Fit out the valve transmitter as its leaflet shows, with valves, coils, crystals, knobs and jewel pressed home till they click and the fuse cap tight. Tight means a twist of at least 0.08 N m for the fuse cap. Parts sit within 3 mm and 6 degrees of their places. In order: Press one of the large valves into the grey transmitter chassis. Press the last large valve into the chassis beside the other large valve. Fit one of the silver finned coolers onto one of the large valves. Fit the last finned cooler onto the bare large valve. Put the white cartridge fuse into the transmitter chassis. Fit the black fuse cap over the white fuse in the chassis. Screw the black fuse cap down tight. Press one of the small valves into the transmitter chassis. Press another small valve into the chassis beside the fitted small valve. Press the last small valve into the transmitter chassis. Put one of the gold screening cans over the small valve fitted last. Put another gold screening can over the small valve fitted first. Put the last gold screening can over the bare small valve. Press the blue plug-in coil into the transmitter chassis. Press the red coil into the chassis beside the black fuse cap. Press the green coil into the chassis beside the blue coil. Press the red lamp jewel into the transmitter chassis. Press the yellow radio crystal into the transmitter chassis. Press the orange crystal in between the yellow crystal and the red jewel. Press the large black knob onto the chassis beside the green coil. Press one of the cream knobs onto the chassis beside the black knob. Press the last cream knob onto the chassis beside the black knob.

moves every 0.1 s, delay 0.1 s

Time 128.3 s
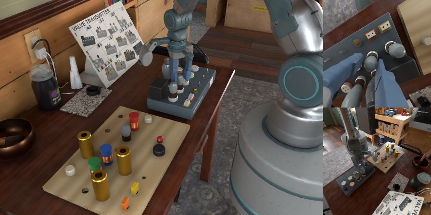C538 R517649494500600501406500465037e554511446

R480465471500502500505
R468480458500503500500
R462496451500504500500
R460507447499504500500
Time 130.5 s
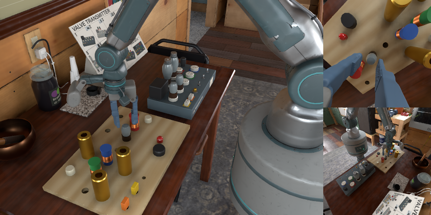C538 R468656431500600500402500481039e525518415

hold
hold
R500509500
R499517500500501500500
R499520500
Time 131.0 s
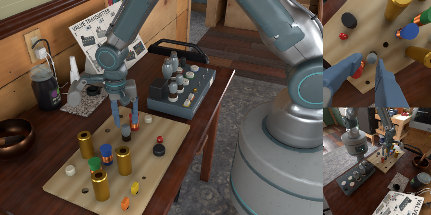C538 R468658431500600500402500481039e523520416

R500516500
R502513500
R502512500
R503509501
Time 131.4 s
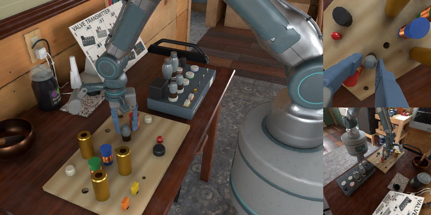C538 R467665431500600500402500482039e520524416

R504505501
hold
R502500501
hold
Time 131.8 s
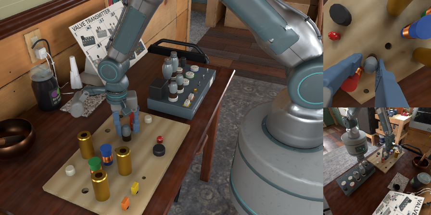C538 R468667431500600500402500482039e519524417

R501500500500500500461
hold
hold
hold
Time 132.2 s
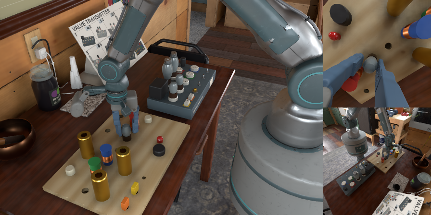C538 R468666431500600500402500482031e520524417

hold
hold
R501499501
R502495501
R502489501
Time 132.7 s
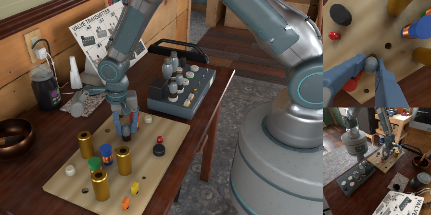C538 R468666432500600500402500482030e520524417

R502485500
R501486500
hold
hold
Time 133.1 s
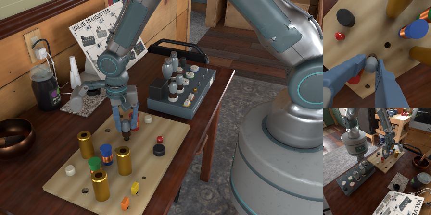C538 R468661432500600500402500482030e523521416

hold
R501485500
R503470502
R510459512
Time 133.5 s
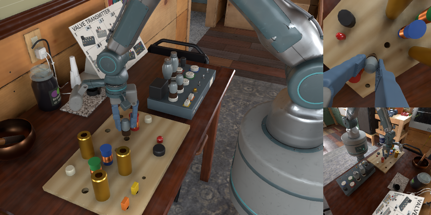C538 R468657432500600500402500482030e526517415

R520459526
R529465541500500500500
R536474550
R538483554
